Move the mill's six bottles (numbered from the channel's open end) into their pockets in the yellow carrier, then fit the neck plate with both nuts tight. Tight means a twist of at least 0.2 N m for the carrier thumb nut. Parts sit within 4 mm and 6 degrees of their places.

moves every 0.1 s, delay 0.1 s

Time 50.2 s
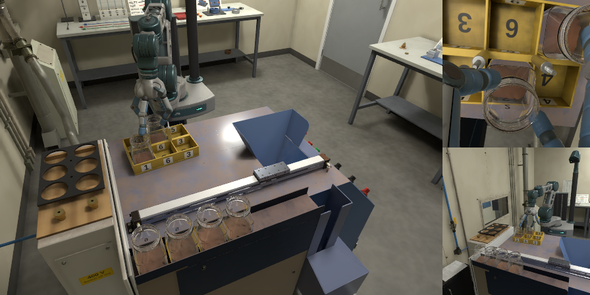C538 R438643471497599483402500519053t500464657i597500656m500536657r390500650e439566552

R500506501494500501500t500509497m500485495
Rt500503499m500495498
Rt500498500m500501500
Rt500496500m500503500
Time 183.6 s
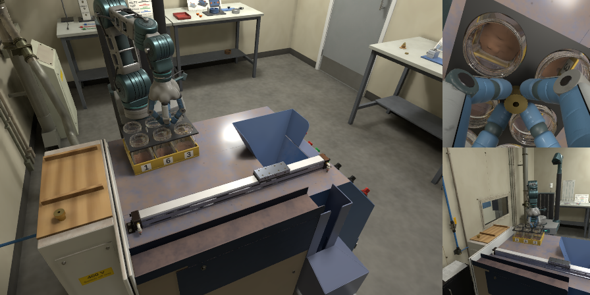C538 R452640468499600500490500400020t500480656i519500656m500519656r480500656e405562521

R501499501500560499500i491499496r510499495
R502499501499560500500i490499496r510499495
R502499501499559500500i490499496r510499495
R502499501500560500500i490499495r510499495
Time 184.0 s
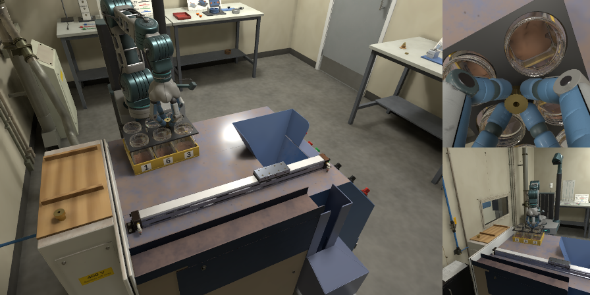C538 R452640468500600500423500436020t500480656i520500656m500519656r481500656e409563524

R501499501500560500500i490499495r510499495
R501499501500560500500t500504498i490499495r510499495e513500509
R501498501499560500500t500503499i493499497m500494498r506499497
R501498501500560500500t500501499i498500499m500499499r501500499
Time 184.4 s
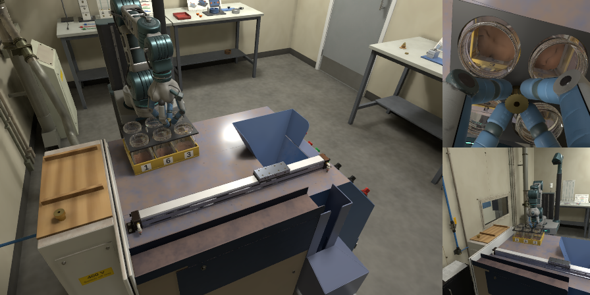C538 R452640468500600500402500519020t500481656i520500656m500520656r481500656e415563528

R501498501500553500500t500499500i501500500m500502500r498500500
R501498500500530501500t500498500i501500500
R500499500500510501500t500499500
Ri499500499
